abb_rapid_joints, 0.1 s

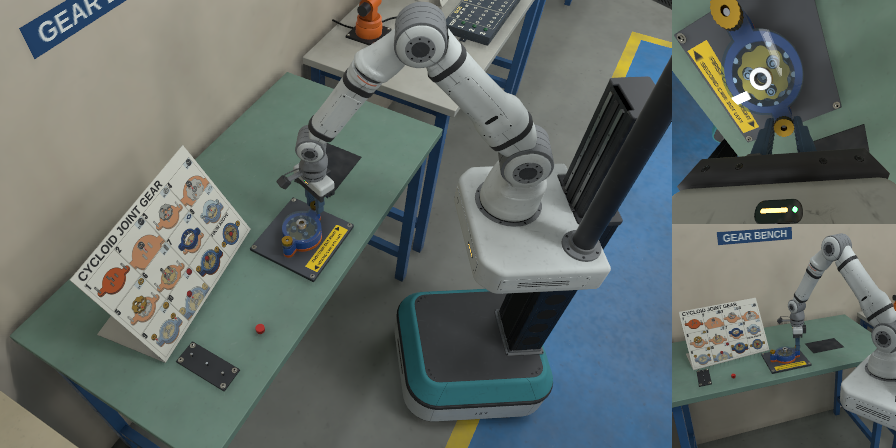R joints 8 37 112 0 31 -46, 547 -73 72, -1 0 -100, 61 -79 0, 27. Torso joints 580. Base. Camera 543 897 1199, -3 -62 -78, -100 6 0
MoveAbsJ [8.4,37.5,111.9,-0.3,31.1,-46.0], vmax, fine, tool0;
g_MoveTo 26.9;
Set_torso [580.0];
Set_base [0.0,0.0,0.0];

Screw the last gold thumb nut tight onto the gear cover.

MoveAbsJ [8.5,37.2,112.3,0.0,30.5,-15.3], vmax, fine, tool0;
g_MoveTo 0.4;
